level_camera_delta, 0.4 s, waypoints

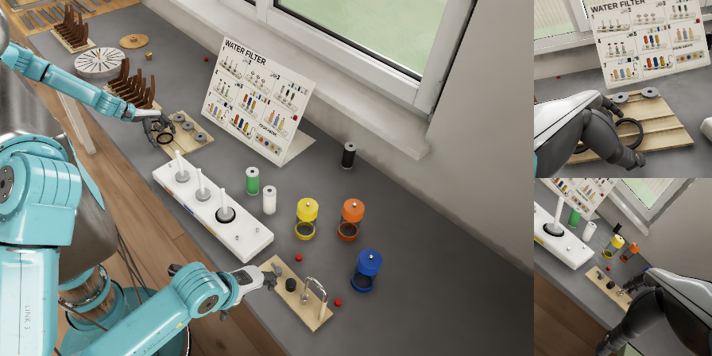R -45 793 387, 0 100 0, 77 0 64, 96, tips 15 -12 123, 21 106 124, 4 106 125. L -367 924 1065, 41 86 -29, -58 0 -82, 50, tips 15 -2 125, 15 -91 125, 6 -44 74. Base. Camera 948, 0 73 68, 100 0 0

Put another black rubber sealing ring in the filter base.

L500500500500500500472t500485500i500519500m500500500 B500500500
